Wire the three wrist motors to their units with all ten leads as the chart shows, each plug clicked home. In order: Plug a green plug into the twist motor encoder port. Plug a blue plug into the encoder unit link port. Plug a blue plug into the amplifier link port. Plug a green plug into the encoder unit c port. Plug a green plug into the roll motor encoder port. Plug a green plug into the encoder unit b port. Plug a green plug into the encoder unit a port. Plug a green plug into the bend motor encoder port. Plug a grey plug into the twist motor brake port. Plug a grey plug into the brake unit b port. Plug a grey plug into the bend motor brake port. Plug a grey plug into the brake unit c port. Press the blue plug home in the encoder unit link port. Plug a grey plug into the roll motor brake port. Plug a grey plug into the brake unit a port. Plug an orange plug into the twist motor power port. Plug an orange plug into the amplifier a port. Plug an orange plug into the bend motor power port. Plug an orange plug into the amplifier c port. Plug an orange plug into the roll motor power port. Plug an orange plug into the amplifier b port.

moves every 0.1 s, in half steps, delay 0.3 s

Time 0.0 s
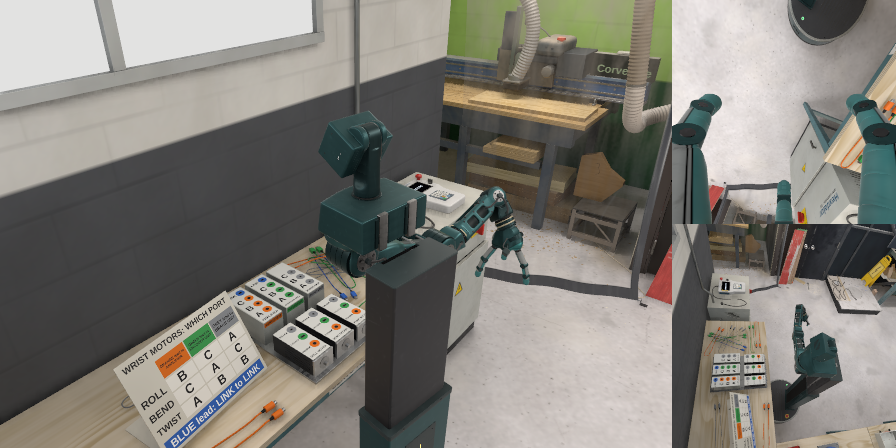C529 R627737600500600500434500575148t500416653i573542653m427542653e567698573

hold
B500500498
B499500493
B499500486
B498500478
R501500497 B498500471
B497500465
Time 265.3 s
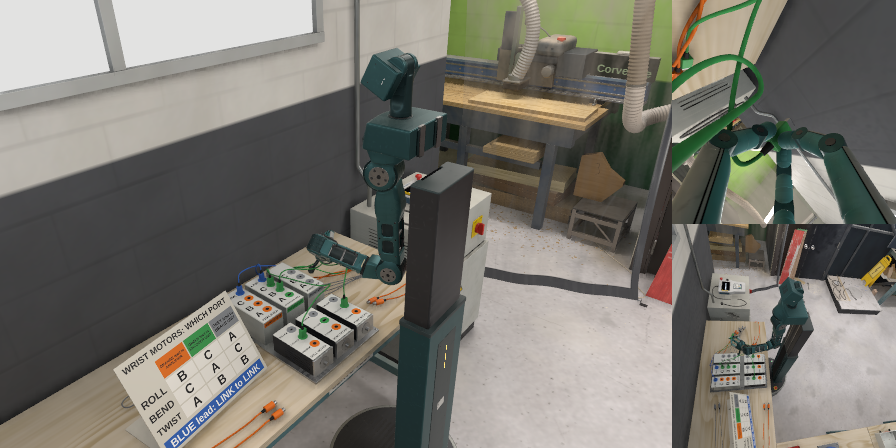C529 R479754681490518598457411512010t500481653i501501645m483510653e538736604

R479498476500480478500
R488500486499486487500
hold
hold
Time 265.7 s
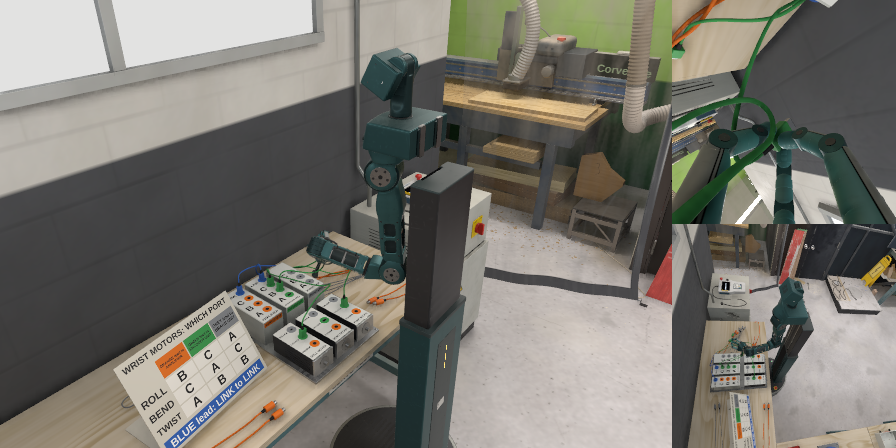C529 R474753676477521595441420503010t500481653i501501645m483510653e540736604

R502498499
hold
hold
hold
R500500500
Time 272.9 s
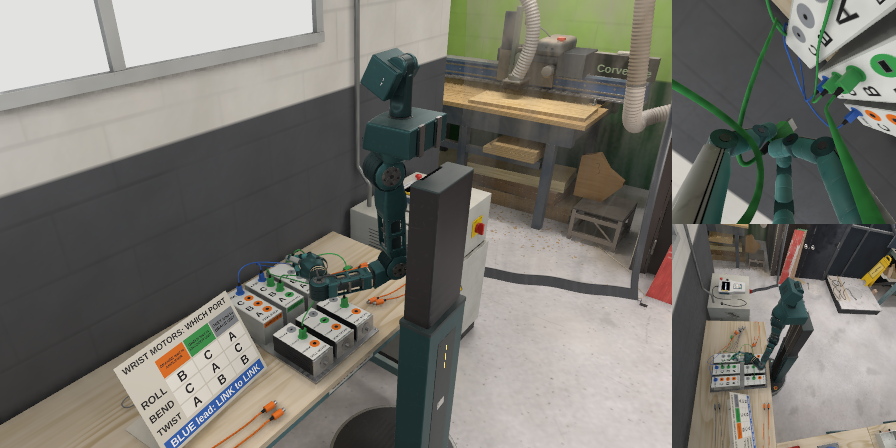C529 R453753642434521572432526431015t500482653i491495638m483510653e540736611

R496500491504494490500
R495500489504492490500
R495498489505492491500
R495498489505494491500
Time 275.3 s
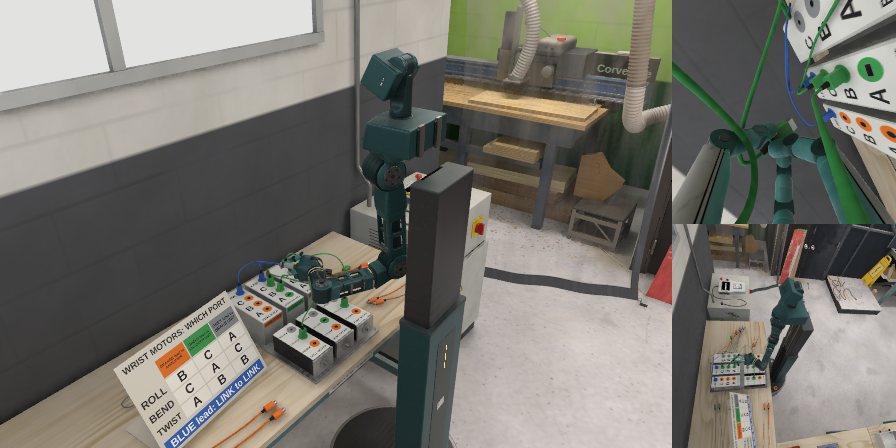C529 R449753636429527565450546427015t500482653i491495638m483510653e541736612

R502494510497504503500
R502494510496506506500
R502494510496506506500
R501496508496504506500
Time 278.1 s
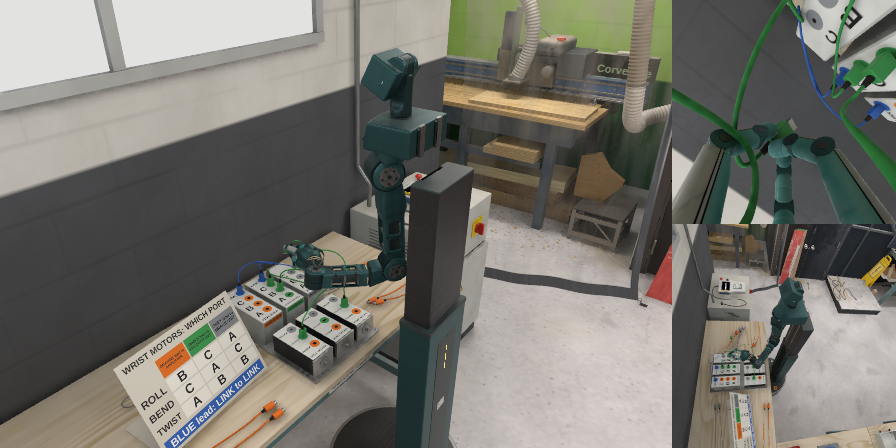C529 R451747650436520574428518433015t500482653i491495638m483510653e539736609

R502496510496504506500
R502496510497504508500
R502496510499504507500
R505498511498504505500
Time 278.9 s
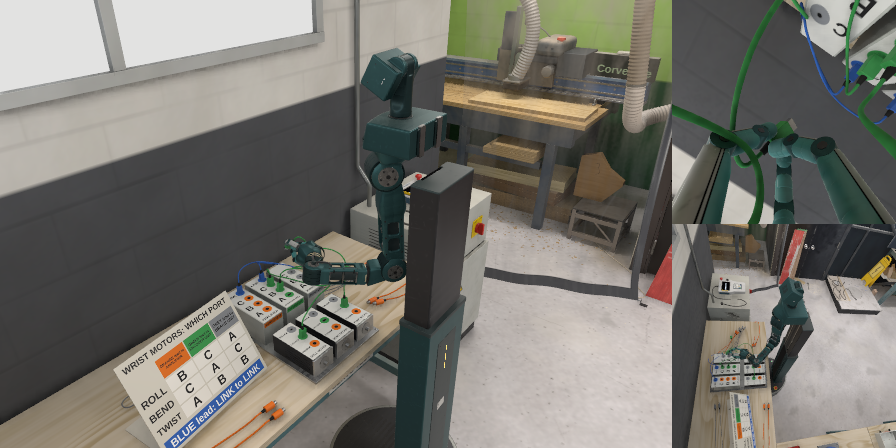C529 R452745654439518577423508437015t500482653i491495638m483510653e539736608

R505498511496504506500
R505498511496504506500
R505498511496504506500
R505498511499504507500
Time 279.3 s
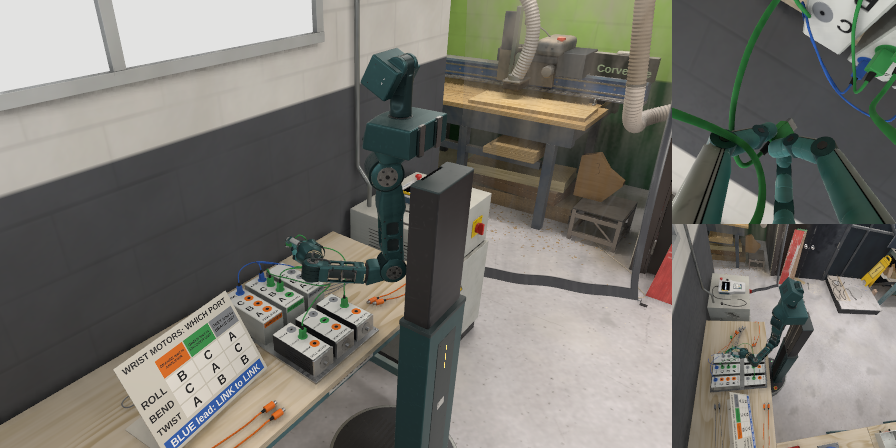C529 R452745657441517579421502439015t500482653i491495638m483510653e538736608

R504498509499504507500
R504498509496504506500
R504498509496504506500
R505498511496504506500
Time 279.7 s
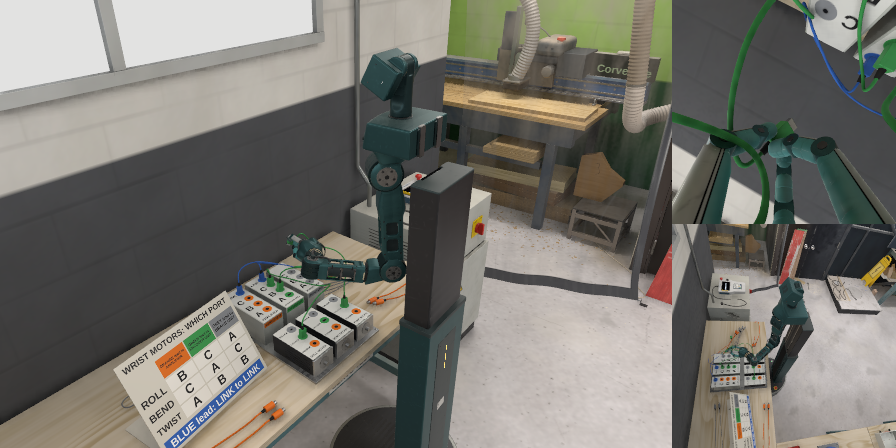C529 R453744659442516580419497442015t500482653i491495638m483510653e538736607

R505498511496504506500
R502498510496504506500
R502498510496504506500
R505498511496506506500
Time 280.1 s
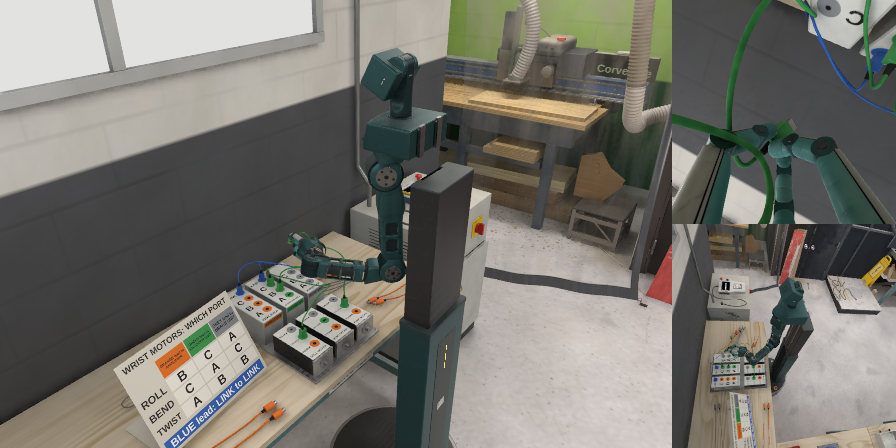C529 R454744661444516581417491444015t500482653i491495638m483510653e538736607

R505498511497506508500
R503498512497504508500
R503498512498504505500
R505496511498504505500
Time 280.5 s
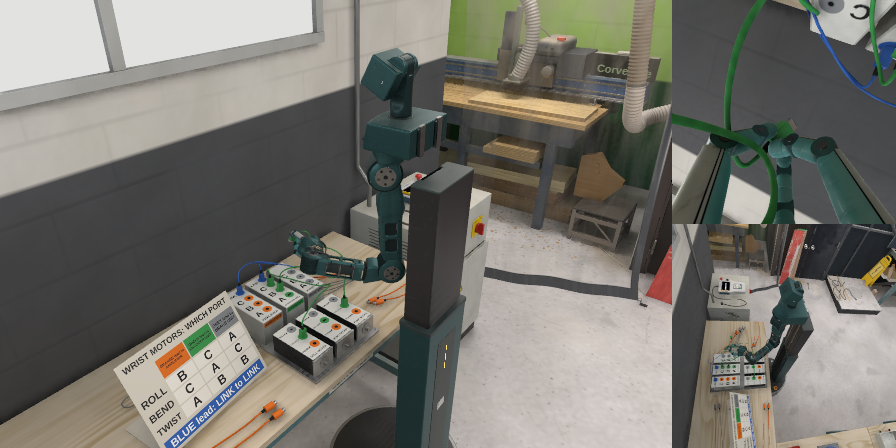C529 R455743664446516582416486447015t500482653i491495638m483510653e537736607

R505498511496504506500
R505498511496504506500
R504500509496504506500
R504500509497504508500
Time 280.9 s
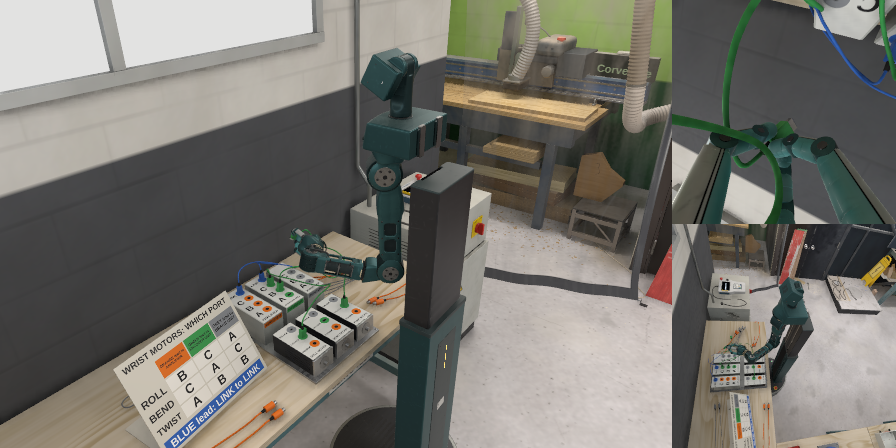C529 R456743666447515584415481450015t500482653i491495638m483510653e537736607

R504500509497504508500
R505498511496504506500
R505498511496504506500
R505500511496506506500
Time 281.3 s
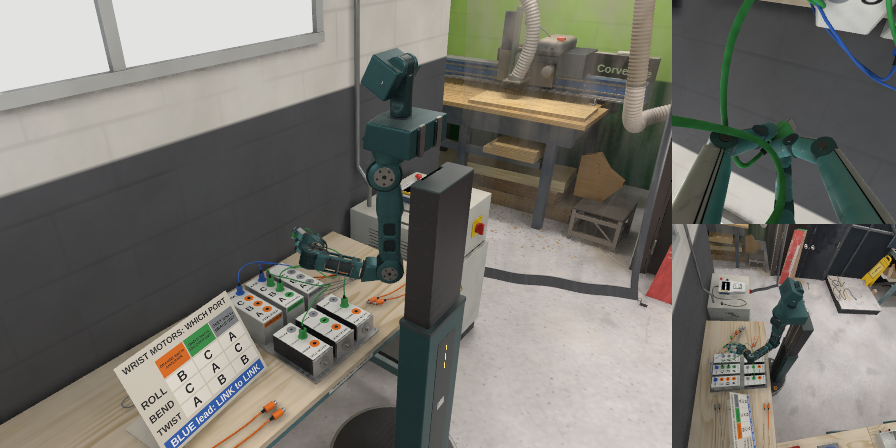C529 R457743668449515585415475453015t500482653i491495638m483510653e536737606

R506500508496506506500
R504500509496504506500
R505500511497504508500
R505500511497504508500
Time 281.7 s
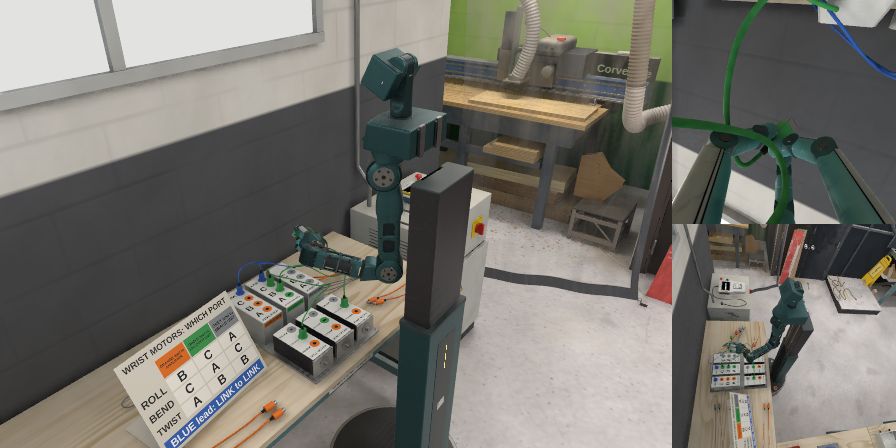C529 R458743671451515586415470457015t500482653i491495638m483510653e536737606

R504500509496504506500
R504498509496504506500
R506498510496504506500
R506500510496504506500
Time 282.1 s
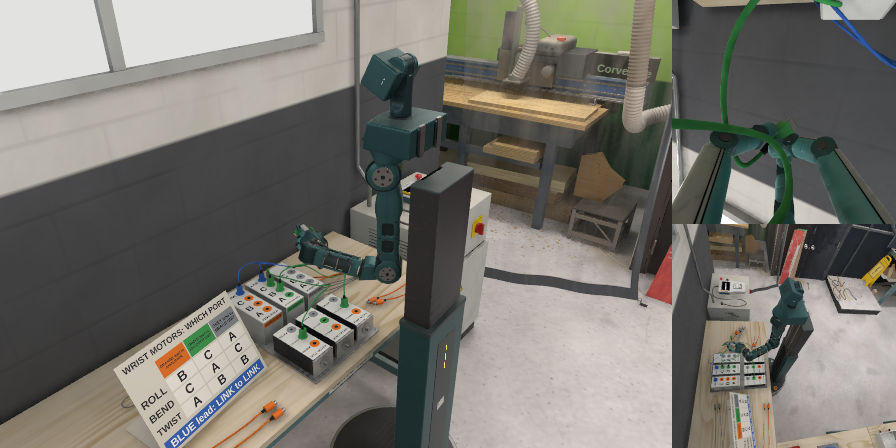C529 R459743673453515587415464461015t500482653i491495638m483510653e535737606

R506500508496504506500
R504498509496504506500
R505500511497506508500
R505502511497506508500
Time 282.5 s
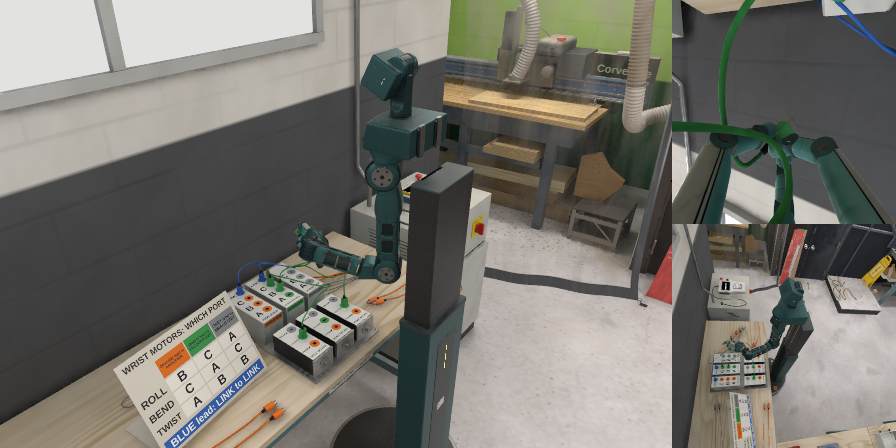C529 R460743675455515588416460464015t500482653i491495638m483510653e535737606

R506502510496504506500
R506502510496504506500
R506502510496504506500
R506502508496504506500
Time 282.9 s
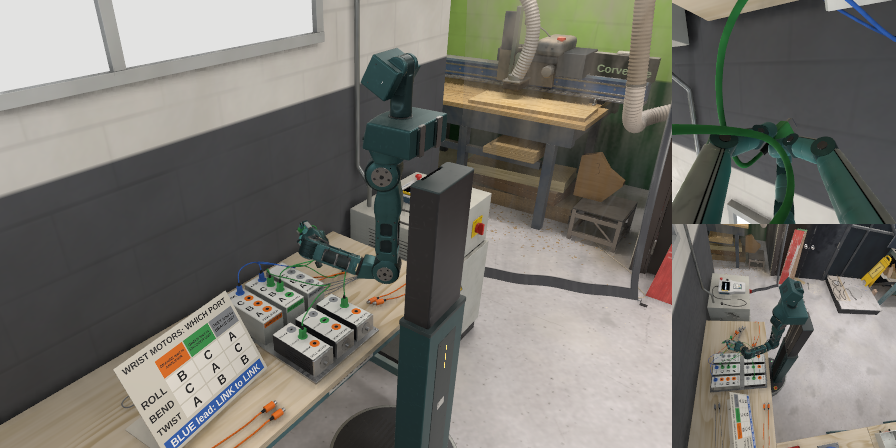C529 R461743677458515589417454468015t500482653i491495638m483510653e534737606

R506502508497504508500
R506502510497506508500
R506502510496506506500
R504502509496504506500
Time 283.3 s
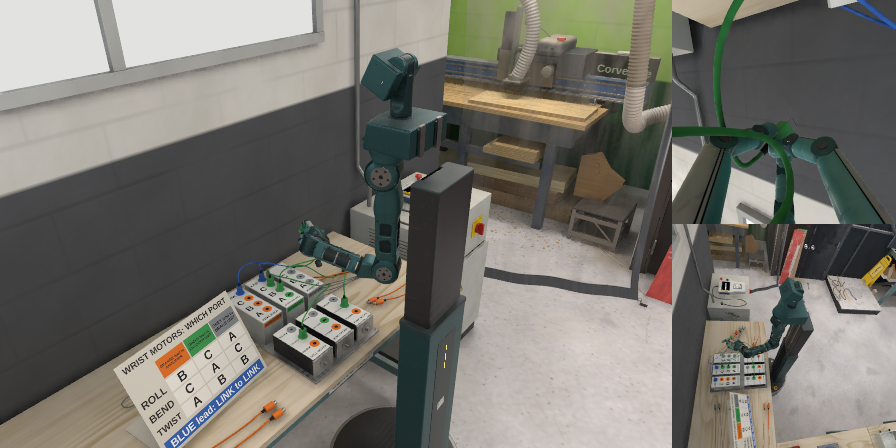C529 R462743680459516590418450472015t500482653i491495638m483510653e534737606

R504502509496504506500
R506502510496504506500
R506502510497504508500
R506502510497504508500
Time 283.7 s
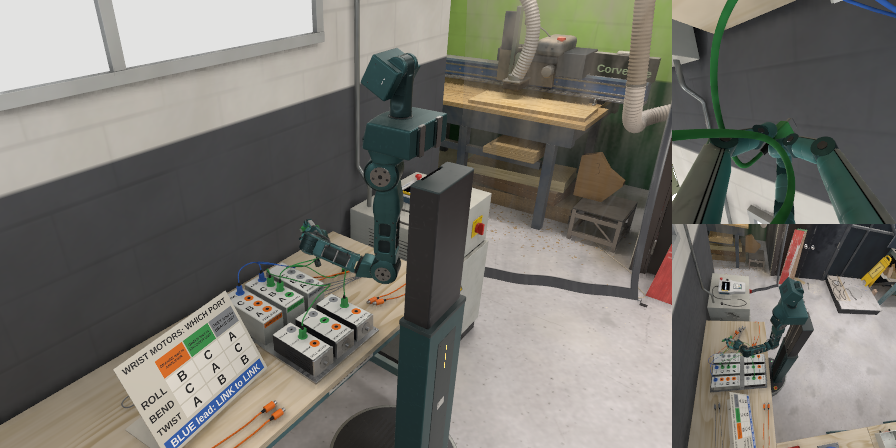C529 R463744682462517591420445476015t500482653i491495638m483510653e533737606

R506502508496506506500
R506502508496506506500
R506502508496504506500
R506504508497504508500
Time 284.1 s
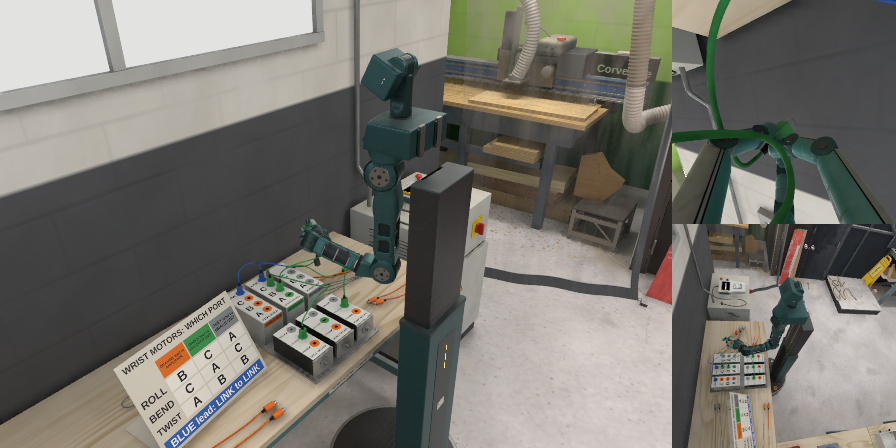C529 R465744684464517592422440480015t500482653i491495638m483510653e533737606

R508504508497504508500
R508504510496504506500
R506504510496504506500
R506504508497506508500
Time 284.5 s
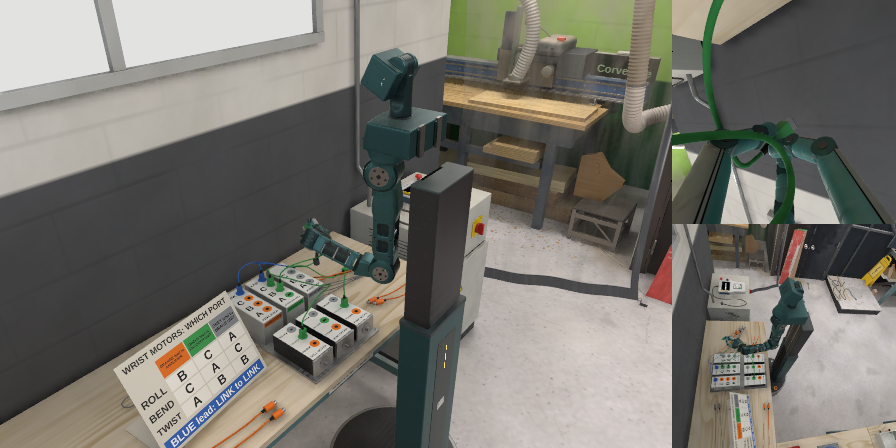C529 R466745686466518592425436485015t500482653i491495638m483510653e532737606

R506504508497506508500
R506504508494504507500
R506504508496504506500
R508504508496504506500
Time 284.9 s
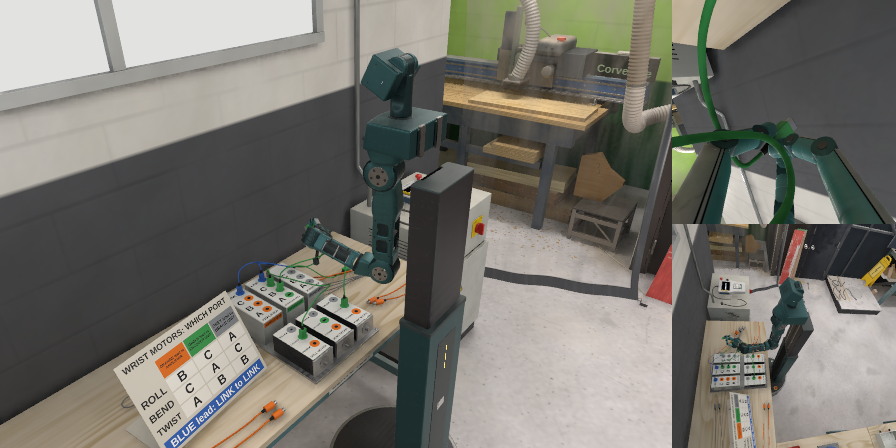C529 R467746688468519593428432489015t500482653i491495638m483510653e532737606

R508504508497504508500
R508504508497506508500
R506504508496506506500
R506502508496504506500
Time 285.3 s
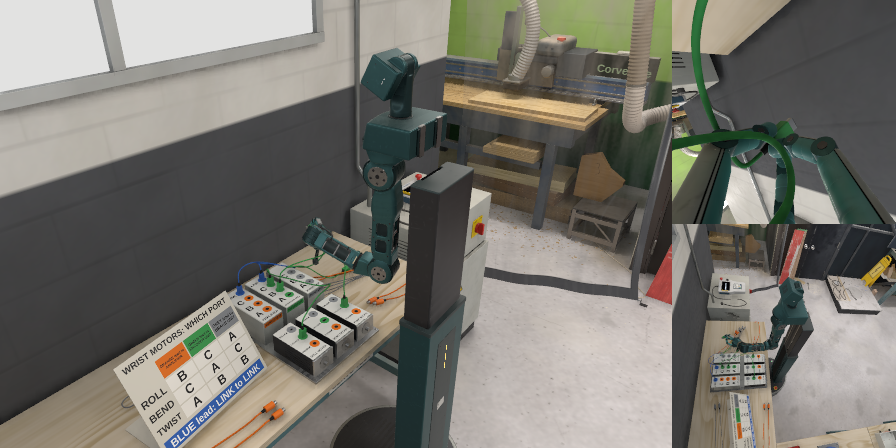C529 R469747690470520593431428494015t500482653i491495638m483510653e531737606

R506502510495504509500
R506504508497504508500
R502502506
hold
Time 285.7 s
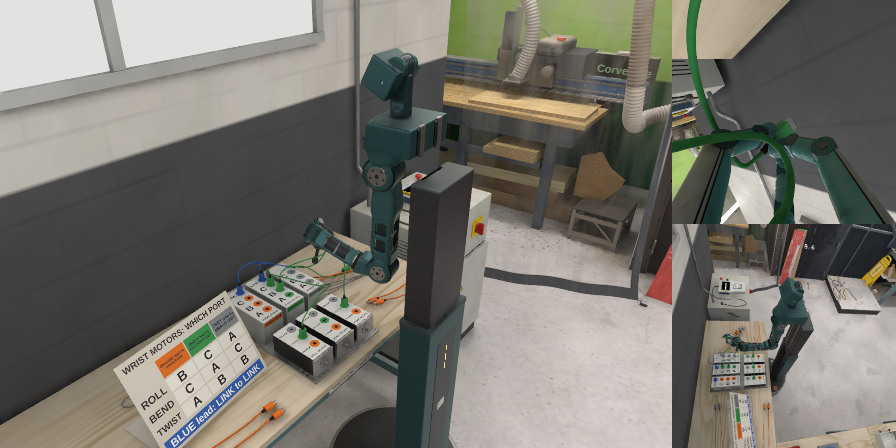C529 R470748691473521594435424498015t500482653i491495638m483510653e531737607

hold
hold
R501498502
R503496507
R502496510
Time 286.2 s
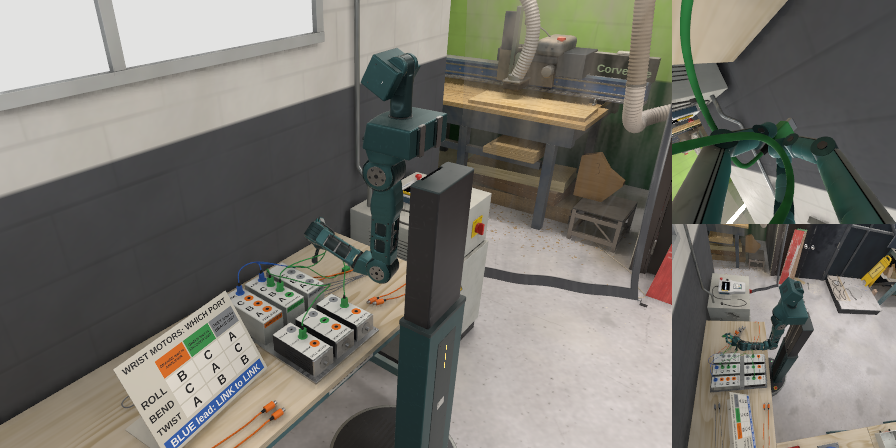C529 R471748693474522594437422500015t500482653i491495638m483510653e531737607

R502496510
R505496511
R505496511
R504496509
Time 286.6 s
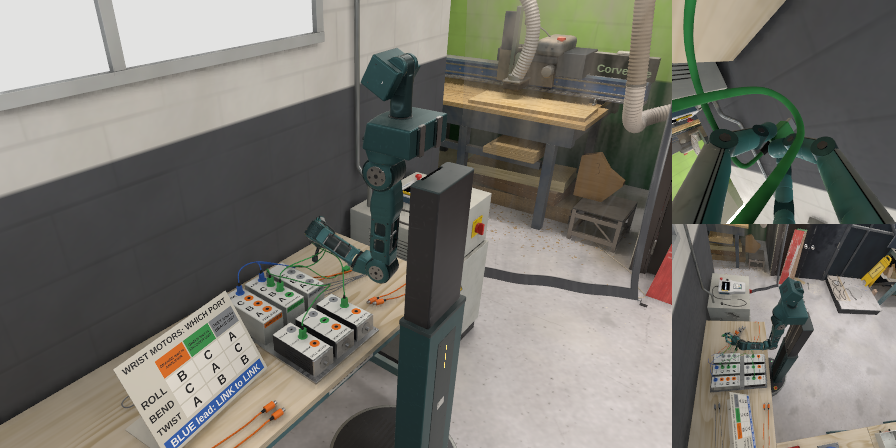C529 R471747694473522594437422500015t500482653i491495638m483510653e530737607

R504496509
R504496509
R504496509
R504496509
